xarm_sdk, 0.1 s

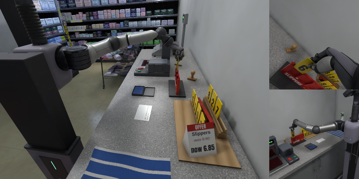R 415 -639 188, 3 -12 -99, -6 -99 12, 0, tips 12 33 104, 20 42 106, 5 44 105, -9 37 47. Base. Camera -490 -554 484, 84 21 -50, 20 -98 -6
arm.set_servo_cartesian([415.1, -638.7, 188.2, 173.2, -1.9, -3.0])
arm.set_gripper_position(0)
arm.move_thumb(12.4, 33.2, 103.9)
arm.move_index(20.4, 42.5, 105.7)
arm.move_middle(5.2, 44.1, 104.7)
arm.move_ring(-8.6, 36.5, 46.9)
base.move(0.0, 0.0, 0.0)

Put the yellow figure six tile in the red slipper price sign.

arm.set_servo_cartesian([414.7, -639.0, 154.0, 173.2, -1.9, -3.0])
arm.move_thumb(17.8, 67.3, 83.0)
arm.move_index(13.2, 21.0, 93.8)
arm.move_middle(3.9, 27.4, 94.1)
arm.move_ring(-8.6, 36.6, 47.0)
base.move(0.0, -0.2, 0.0)
